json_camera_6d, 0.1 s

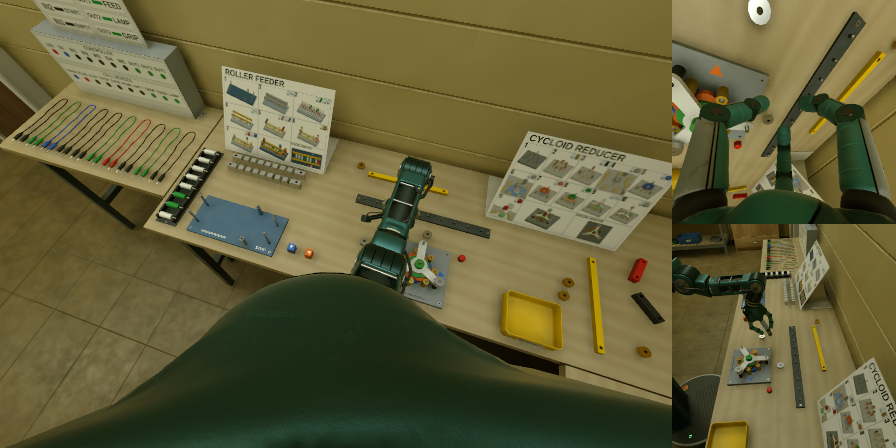R 183 -9 887, 13 18 98, 35 -93 12, 40, tips 0 -29 153, 25 14 153, -25 14 152. Base. Camera 902, 0 -48 -88
{"arm": {"position": [0.183, -0.009, 0.887], "rotation": [-0.928, -0.327, 0.179, 0.351, -0.928, 0.122], "gripper": 0.040, "thumb": [0.000, -0.029, 0.153], "index": [0.025, 0.014, 0.153], "middle": [-0.025, 0.014, 0.152]}, "base": [0.000, 0.000, 0.000]}

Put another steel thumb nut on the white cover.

{"arm": {"position": [0.163, -0.010, 0.893], "rotation": [-0.995, 0.039, 0.090, -0.018, -0.974, 0.224], "gripper": 0.041, "thumb": [0.000, -0.028, 0.152], "index": [0.025, 0.014, 0.153], "middle": [-0.025, 0.014, 0.152]}, "base": [0.000, 0.000, 0.000]}
